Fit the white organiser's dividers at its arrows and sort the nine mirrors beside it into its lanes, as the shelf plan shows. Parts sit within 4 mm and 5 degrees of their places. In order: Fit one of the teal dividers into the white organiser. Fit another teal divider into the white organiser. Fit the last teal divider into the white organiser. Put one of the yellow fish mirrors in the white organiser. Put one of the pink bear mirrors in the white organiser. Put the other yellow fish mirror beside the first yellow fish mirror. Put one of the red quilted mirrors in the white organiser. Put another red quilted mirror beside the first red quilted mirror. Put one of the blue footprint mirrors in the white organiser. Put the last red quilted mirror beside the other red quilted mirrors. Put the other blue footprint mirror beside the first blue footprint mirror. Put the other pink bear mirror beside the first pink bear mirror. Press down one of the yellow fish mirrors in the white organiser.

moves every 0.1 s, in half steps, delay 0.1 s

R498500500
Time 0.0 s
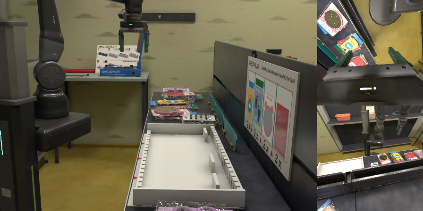C512 R474521636500600500408500540110e388435613

B497498500
B488492500
B477484501
B467476501
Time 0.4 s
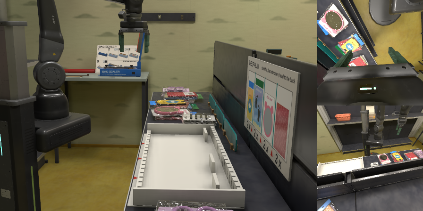C512 R474522631500600500408500540110e389435607

B459470501
B453466501
B450464501
B451465501
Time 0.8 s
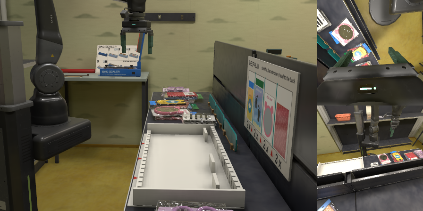C512 R480522607500600500408500540110e395435584

B455468501
B461472501
B469477501
B479484501
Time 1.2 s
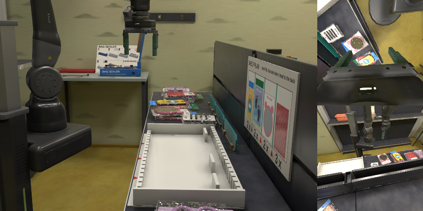C512 R484522586500600500408500539110e399435563

B490493501
hold
hold
hold
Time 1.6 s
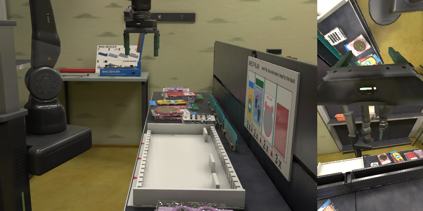C512 R485522584500600500408500539110e400435560

hold
hold
hold
R510504507500498500497
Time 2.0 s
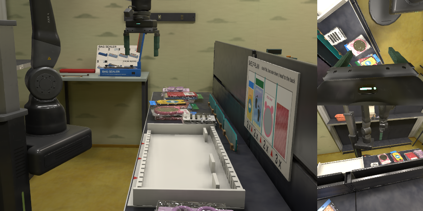C512 R485522583500600500408500539110e400435560

R523512514500496500489
R542522523500494500500
R558528530500490500480
R565536537500488500500
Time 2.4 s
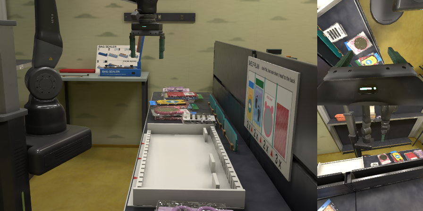C512 R493526588500600500406500535090e410436565

R567542541500488498491
R567542539500488498500
R569538537500488498492
R569538539500488500500
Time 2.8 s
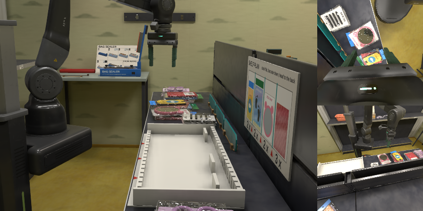C512 R509535596500600500403500526073e427440573

R569538541500488500491
R571538539500488498500
R572536535502488498491
R570536535502488498500
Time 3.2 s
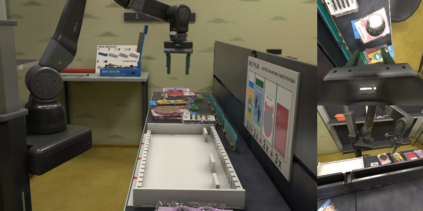C512 R525543605499600500401500517055e443448582

R567536537500488498491
R569536539500488498500
R571536539500488498492
R568536535500488500500
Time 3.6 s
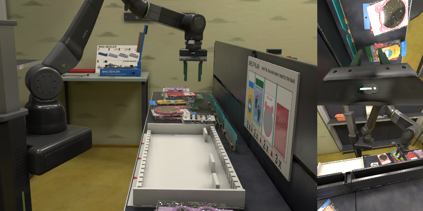C512 R541552614500600500400500508038e458458590

R560532530500490500497
R545524521502492498500
R527516512
R512506505500498498500
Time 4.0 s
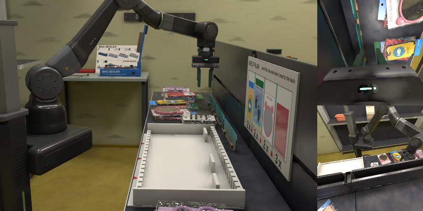C512 R551558619500600500400500502035e467468594

hold
hold
hold
hold
hold
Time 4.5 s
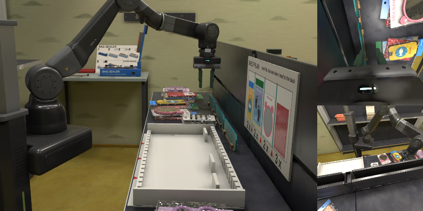C512 R552558619500600500400500501035e467468595

R496496498
R494496498
hold
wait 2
R500504502500500498500
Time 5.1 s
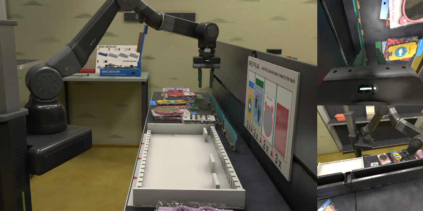C512 R551558619500600500400500501035e467468594

R506510506500500496496
R513520513500500494500
R521528518501500492492
R524532522501500490500
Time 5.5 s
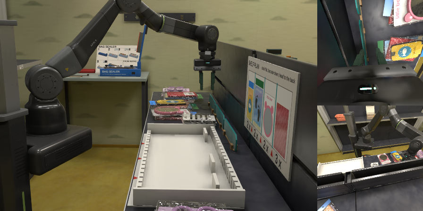C512 R554562622504600500400504501035e469471597

R524532522501500490491
R517526515501500492500
R509516509500500494500
R502506502
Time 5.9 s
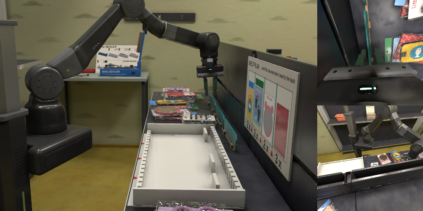C512 R559568626510600500400510501026e471474599

R498500500500500498500
hold
hold
R498500500
R498502500
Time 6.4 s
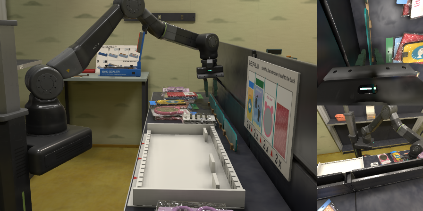C512 R559569626510599500401510501026e471475599

R498506498
R498508498
R498508498
R498508498
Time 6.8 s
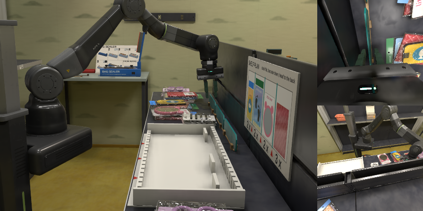C512 R559570626510599500401510501026e472475600

R498508498
R498508498
R496510498
R496510498
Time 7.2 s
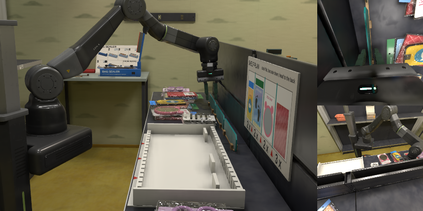C512 R559573625510599500401510501026e472476600

R498508498
R500506498
R500504498
hold
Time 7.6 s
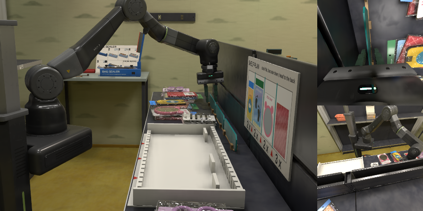C512 R559575625510599500401510501026e473477600

hold
hold
R498498500500500500495
hold
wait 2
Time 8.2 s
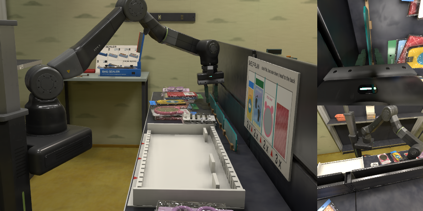C512 R560575625510599500401510501026e473477600

hold
R496498498500500500495
hold
R498498498500500498495
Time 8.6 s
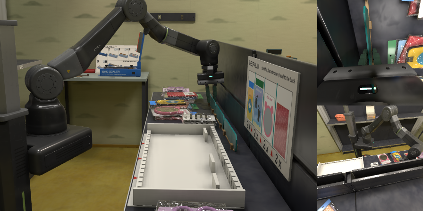C512 R559575625510599500401510501016e473477600

hold
R498496500500500500497
hold
R496498500500500500497
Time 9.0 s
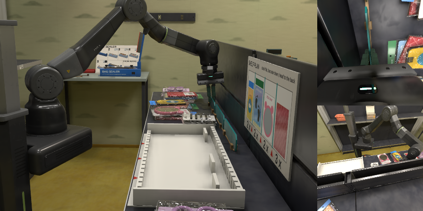C512 R560575625511599500401511501006e473477600

hold
hold
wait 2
R498496498500500500505
R498494500
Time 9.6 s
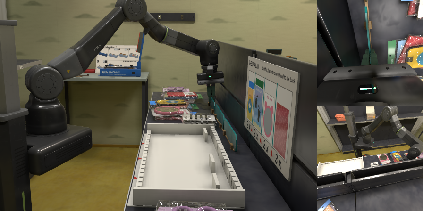C512 R559575625510599500401510502003e473477600

R496490500
R496486500
R496484500
R496488500
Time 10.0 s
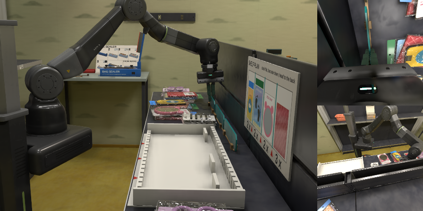C512 R559573625510599500401510502003e473476600

R496488500
R496488500
R496490500
hold
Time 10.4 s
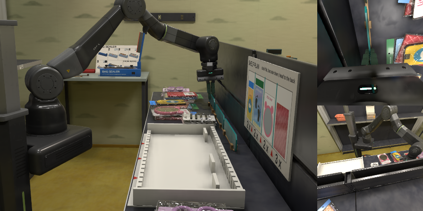C512 R559571625510599500401510502003e472475600

hold
hold
R496490498
R492478497
R486460497
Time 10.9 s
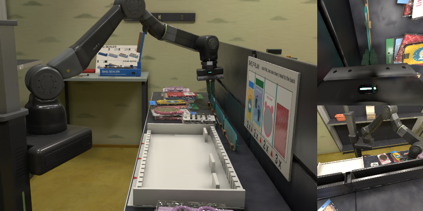C512 R559569625510599500401510502003e471474599

R480448497
R476444494
R473446488500502500500
R466456475500506502500
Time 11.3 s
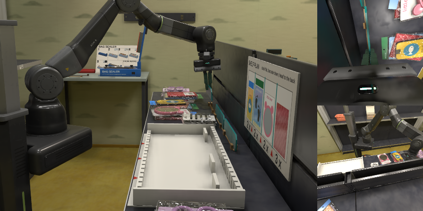C512 R554558624511599500401511502003e465467597

R459468459500512506500
R454480439501518508500
R452488422501520508500
R448492414501520508500
